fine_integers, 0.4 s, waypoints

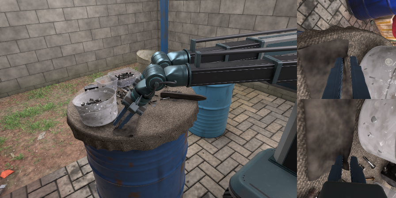R 791 -492 26, 44 -42 -79, 57 -55 61, 13. L 893 -391 25, 44 -42 -80, 58 -55 60, 13. Camera 1101 129 439, -48 -72 -50, -81 58 -5
79071,-49194,2642,23152,9919,3406,1297,89330,-39116,2507,23240,9917,3331,1258

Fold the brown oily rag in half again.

79214,-49393,6370,23140,9915,3409,1297,89499,-39249,6067,23244,9921,3330,1258
